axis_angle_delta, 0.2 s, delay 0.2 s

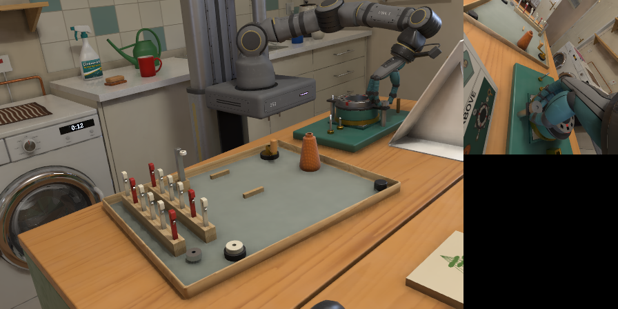R 536 8 956, 1 0 -100, -60 -80 -1, 20, tips 10 22 104, 18 55 106, 3 54 105. Base. Camera 1100 -999 1264, -72 59 -36, 66 74 -9

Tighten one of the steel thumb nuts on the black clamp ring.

position: -0.1 0.1 0.1; rotation: -0.02 0.21 -0.98 4.0; gripper: 2.7; thumb: 0.1 -0.5 0.0; index: 0.0 0.4 0.0; middle: 0.0 0.3 -0.1
base: 0.0 0.0 0.0
